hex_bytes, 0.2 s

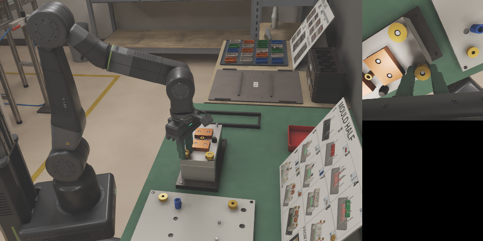R -31 646 862, 0 100 0, -58 0 -81, 26. Camera 742, -4 53 85, 100 7 0

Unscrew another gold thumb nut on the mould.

8008008008017F6244FF0
